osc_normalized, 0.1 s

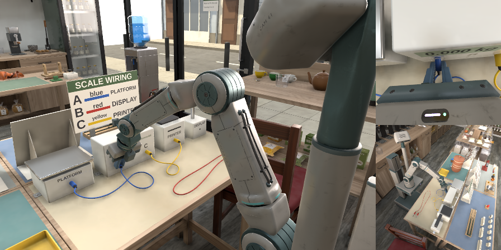R 653 86 49, 50 4 -86, 7 -100 0, 13. Base. Camera -178 472 568, 70 -61 -38, -66 -75 0

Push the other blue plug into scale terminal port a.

[0.000, 0.000, 0.000, 0.000, 0.000, 0.000, 0.56, 0.000, 0.000, 0.000]
